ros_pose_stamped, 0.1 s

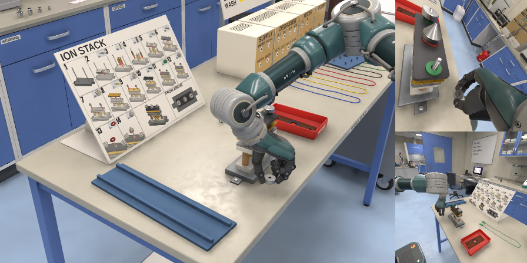R 379 -277 46, 1 1 -100, -75 -66 -1, 19, tips 15 29 125, 24 62 126, 6 63 125, -10 40 64, -21 40 57. Base. Camera 167 528 636, 38 -78 -50, -90 -44 0
pose: {position: {x: 0.3793, y: -0.2770, z: 0.0463}, orientation: {x: -0.911, y: 0.412, z: -0.004, w: 0.005}}
gripper: {position: 0.0189}
thumb: {thumb_x: 0.0147, thumb_y: 0.0285, thumb_z: 0.1245}
index: {index_x: 0.0244, index_y: 0.0617, index_z: 0.1257}
middle: {middle_x: 0.0061, middle_y: 0.0631, middle_z: 0.1255}
ring: {ring_x: -0.0096, ring_y: 0.0400, ring_z: 0.0641}
little: {little_x: -0.0212, little_y: 0.0395, little_z: 0.0574}
base: {forward: 0.0000, left: 0.0000, turn_left: 0.000}

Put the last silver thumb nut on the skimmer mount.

pose: {position: {x: 0.3791, y: -0.2778, z: 0.1006}, orientation: {x: -0.951, y: 0.309, z: -0.004, w: 0.003}}
gripper: {position: 0.0039}
thumb: {thumb_x: 0.0167, thumb_y: 0.0428, thumb_z: 0.1205}
index: {index_x: 0.0223, index_y: 0.0535, index_z: 0.1236}
middle: {middle_x: 0.0061, middle_y: 0.0565, middle_z: 0.1229}
ring: {ring_x: -0.0096, ring_y: 0.0400, ring_z: 0.0613}
little: {little_x: -0.0202, little_y: 0.0395, little_z: 0.0551}
base: {forward: -0.0001, left: 0.0001, turn_left: 0.000}
